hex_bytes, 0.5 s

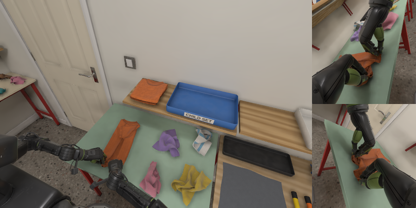R -243 895 402, -5 99 15, -33 -16 93, 0, tips 15 39 126, 20 54 126, 4 53 127, -13 47 121, -27 49 110. L -329 888 452, 12 99 6, -91 14 -40, 0, tips 12 -41 125, 17 -52 126, 3 -50 125, -13 -47 122, -28 -49 109. Base. Camera 923, 0 67 75, 100 0 0

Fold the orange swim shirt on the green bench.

8518837B98517FB7F2FFF8008008008008008008008008008008008008008008007259367957A07EE7ECFFF800800800800800800800800800800800800800800800800800800
